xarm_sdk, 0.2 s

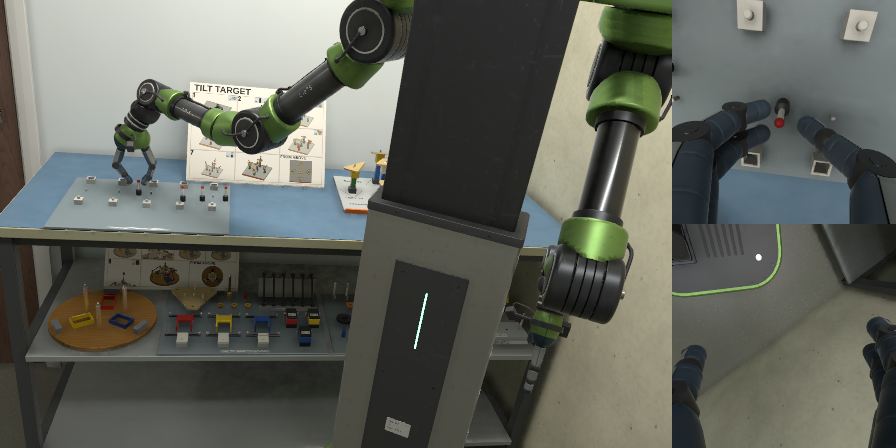R 128 -220 758, 21 0 -98, 98 0 21, 126, tips 0 -75 146, 12 74 147, -12 74 147. L 178 871 903, 3 -7 -100, -50 86 -7, 21, tips 0 20 146, 12 -19 146, -12 -18 146. Base. Camera -1010 -96 1509, 86 28 -42, 36 -93 12
right.set_servo_cartesian([128.3, -219.7, 758.2, 168.1, 0.1, 90.2])
right.set_gripper_position(850)
right.move_thumb(0.0, -74.9, 145.6)
right.move_index(11.5, 73.7, 146.7)
right.move_middle(-11.5, 73.7, 146.7)
left.set_servo_cartesian([178.2, 870.8, 903.3, -175.8, -0.3, -149.9])
left.set_gripper_position(141)
left.move_thumb(0.0, 19.6, 145.5)
left.move_index(11.5, -18.8, 146.3)
left.move_middle(-11.5, -18.2, 146.4)
base.move(0.0, 0.0, 0.0)

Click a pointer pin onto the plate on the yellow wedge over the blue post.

right.set_servo_cartesian([128.4, -219.6, 758.2, 168.1, 0.0, 90.2])
right.move_index(11.5, 73.6, 146.8)
right.move_middle(-11.5, 73.6, 146.8)
left.set_servo_cartesian([178.6, 870.5, 879.2, -175.9, -0.2, -149.8])
left.set_gripper_position(140)
left.move_thumb(0.0, 19.5, 145.9)
left.move_index(11.5, -18.7, 146.8)
left.move_middle(-11.5, -18.0, 146.5)
